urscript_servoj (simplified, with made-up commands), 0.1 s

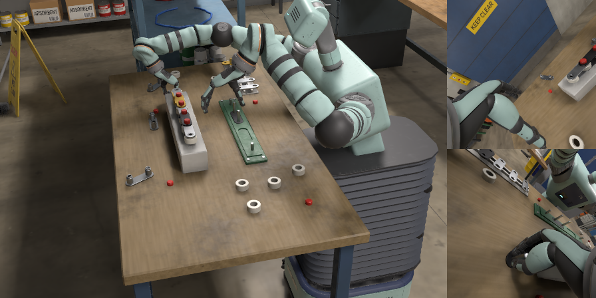R joints 117 55 -111 42 -93 136 -18, 622 -327 21, 12 -6 -99, -89 43 -14, 2, tips 13 31 104, 20 47 105, 5 44 105. L joints 118 85 -48 106 136 -126 94, 516 260 268, 0 0 -100, -100 0 0, 81, tips 13 10 103, 18 -89 104, 3 -90 105. Torso joints 105. Base. Camera 729 1522 936, -14 -84 -53, -98 19 -4
right: servoj([2.0376, 0.9554, -1.9315, 0.7366, -1.6262, 2.3804, -0.3073])
right: rq_move(249)
right: set_thumb([0.013, 0.031, 0.104])
right: set_index([0.020, 0.047, 0.105])
right: set_middle([0.005, 0.044, 0.105])
left: servoj([2.0552, 1.4881, -0.8410, 1.8559, 2.3746, -2.1998, 1.6451])
left: rq_move(0)
left: set_thumb([0.013, 0.010, 0.103])
left: set_index([0.018, -0.089, 0.104])
left: set_middle([0.003, -0.090, 0.105])
set_torso([0.105])
set_base([0.000, 0.000, 0.0000])

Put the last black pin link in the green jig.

right: servoj([2.0439, 0.9571, -1.9360, 0.7361, -1.6290, 2.3884, -0.3137])
right: rq_move(255)
right: set_thumb([0.013, 0.038, 0.102])
right: set_index([0.019, 0.042, 0.103])
right: set_middle([0.005, 0.042, 0.104])
